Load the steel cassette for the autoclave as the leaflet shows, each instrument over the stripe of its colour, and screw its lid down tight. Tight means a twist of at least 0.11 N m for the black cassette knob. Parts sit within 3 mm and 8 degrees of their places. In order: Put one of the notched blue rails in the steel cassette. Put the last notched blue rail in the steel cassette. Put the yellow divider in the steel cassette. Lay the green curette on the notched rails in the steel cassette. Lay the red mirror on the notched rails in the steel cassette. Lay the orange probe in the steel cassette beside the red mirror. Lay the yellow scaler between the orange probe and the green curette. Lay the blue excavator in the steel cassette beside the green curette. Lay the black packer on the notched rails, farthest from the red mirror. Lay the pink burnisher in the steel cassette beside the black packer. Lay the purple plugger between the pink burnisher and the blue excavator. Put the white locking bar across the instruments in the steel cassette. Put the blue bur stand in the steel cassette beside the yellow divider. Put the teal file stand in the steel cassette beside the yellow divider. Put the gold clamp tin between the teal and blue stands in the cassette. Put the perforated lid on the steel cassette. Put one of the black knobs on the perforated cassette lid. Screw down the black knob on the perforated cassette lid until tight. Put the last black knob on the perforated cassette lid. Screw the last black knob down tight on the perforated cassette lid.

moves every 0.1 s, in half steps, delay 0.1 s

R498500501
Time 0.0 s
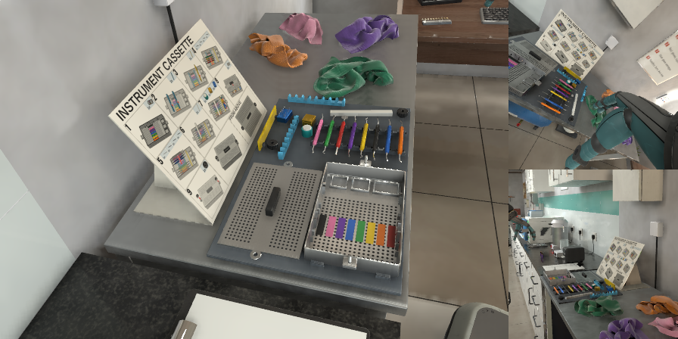C542 R611579437498600499417499556081t513490603i518589604m503589605e664570363

B505499500
B517496500
B532492500
B544488500
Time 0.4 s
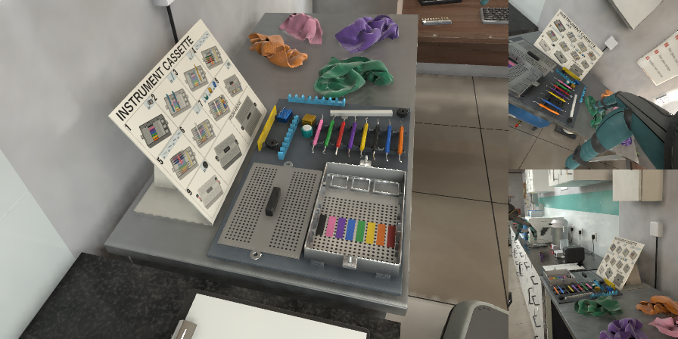C542 R608578440498600499417499556081t513490603i518589604m503589605e662570365

B550487500
B547488500
B538491500
B524494500
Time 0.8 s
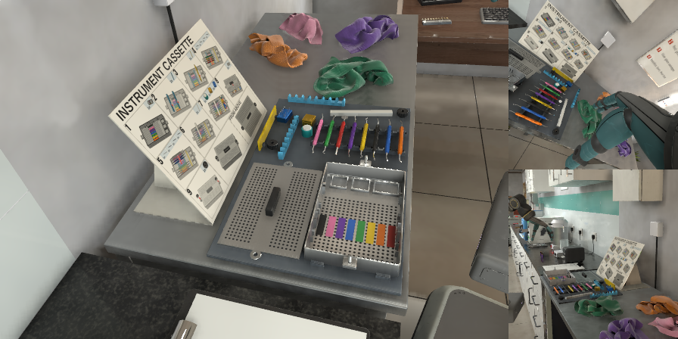C542 R593579457498600499417500556081t513490603i518589604m503589605e649570381

hold
hold
hold
hold
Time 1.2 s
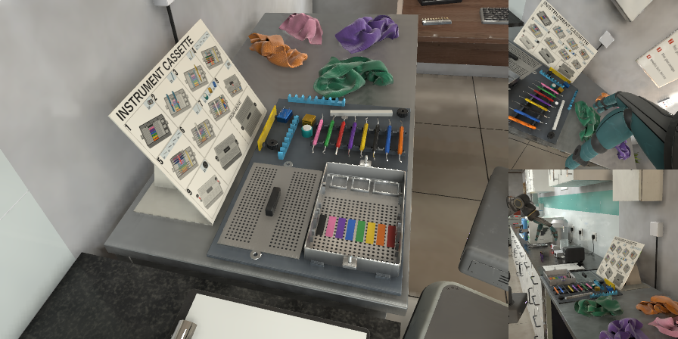C542 R591579459498600499417499556081t513490603i518589604m503589605e645570385

hold
R500500503
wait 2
R488510489500498500500t500501501i500499501m500498500
R475520474500496500500t500507501i500493501m500493500
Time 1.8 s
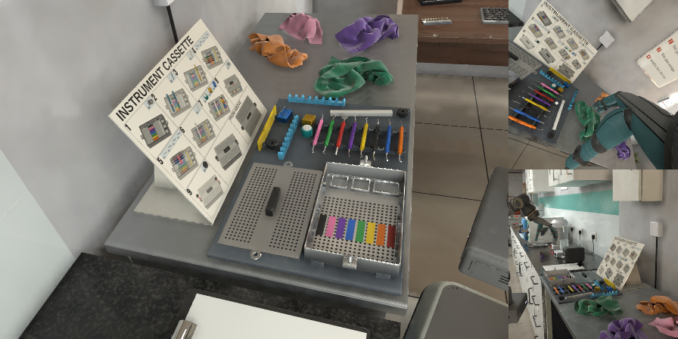C542 R591579459498600499417499556081t513490603i518589604m503589605e645570385

R457532455500492500500t500511501i500488501m500488500
R444542440500490500500t500515501i500490500m500488500
R436550431500488500500t500512500i500494499m500488500
R435554427500490500500t500512500i500493499m500488500
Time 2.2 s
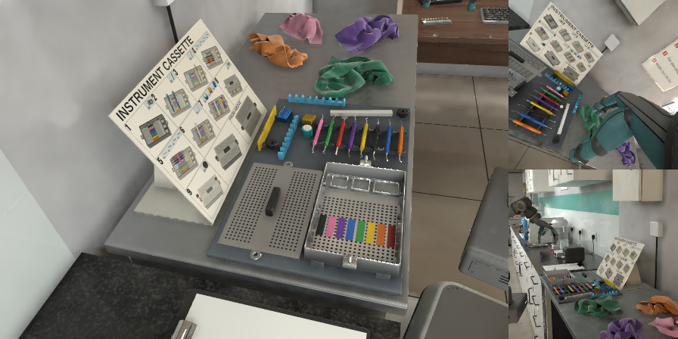C542 R585583453498600499415499552065t513500605i518577606m503579605e647571382

R435554427500490500500t500512500i500490500m500488500
R435554427498488501500t500506500i500489500m500490500
R433552428498488501500t500504500i500494500m500495500
R433552428498488501500t500503500i500495500m500497500
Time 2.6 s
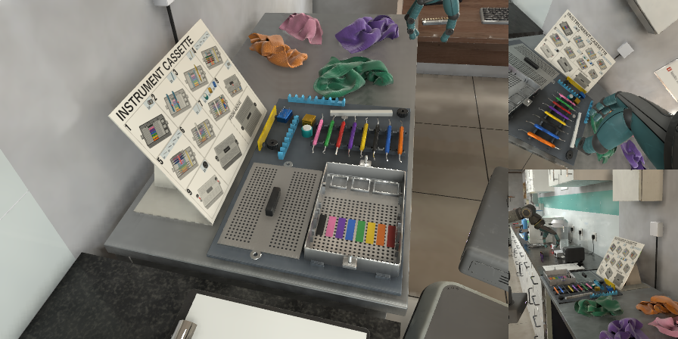C542 R574593440499600499412499547040t513514605i518567606m503565605e650573377

R436552428500488500500t500502500
R438554430500488500500t501514497i500489498m500494499
R438552427500488500500t500502500i500498500m500499500
R436550428498488501500t500499500i500501500e490498498
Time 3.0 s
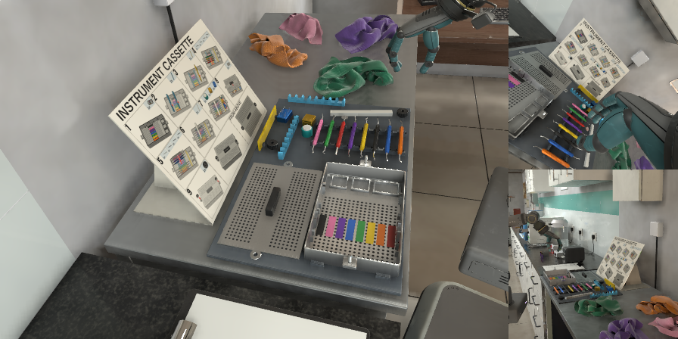C542 R563602427499600499409499541030t513518604i518561605m504561605e651574375

R436548428498488501500
R435546429498488501500
R433548431498490501500m500501500
R435546432500490500500
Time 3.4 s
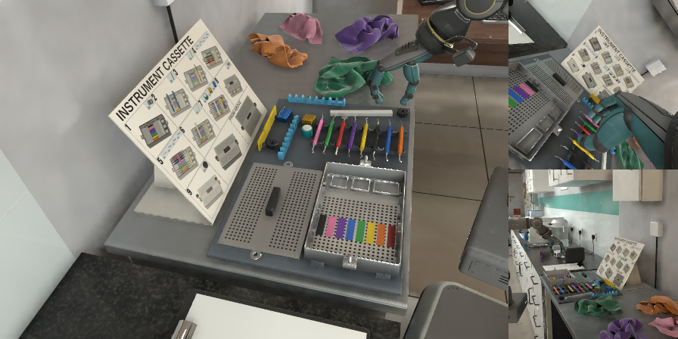C542 R552610415499600498406499534031t513517604i518561605m503561605e648573376

R444542443500490500500
R458532457498492501500
R476520475
R488508489
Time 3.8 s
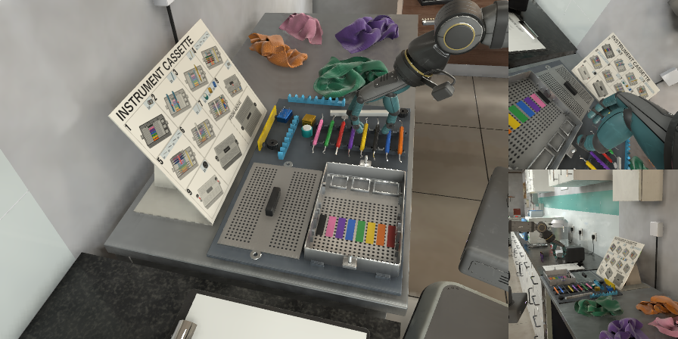C542 R543617404499600499404500529032t513517604i518562605m503562605e644572379

R496502498
hold
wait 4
R500500506
hold
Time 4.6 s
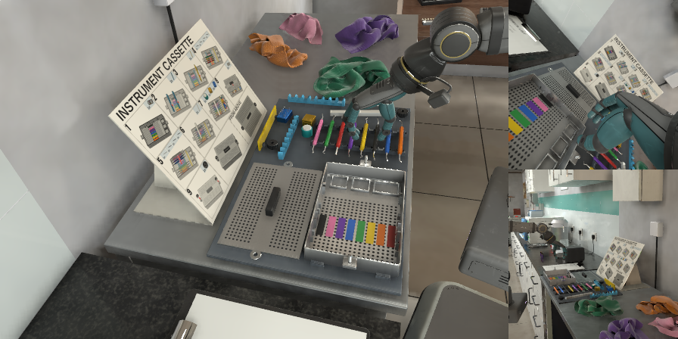C542 R541618403499600498404499528032t513517604i518562605m503562605e643571379

hold
hold
hold
R489502518
R477508535
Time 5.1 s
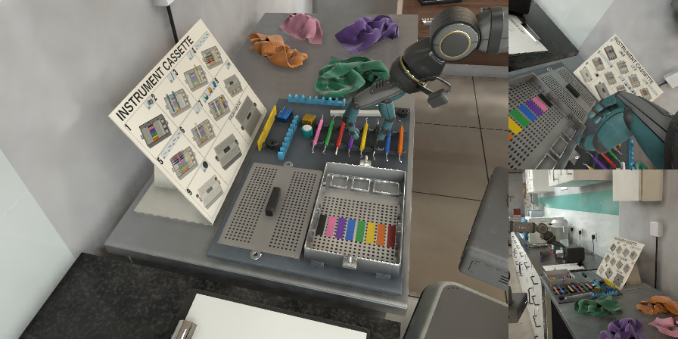C542 R541619403499600498404499528032t513517604i518562605m503562605e643571379

R462512561
R454514579
R447518592
R444520598
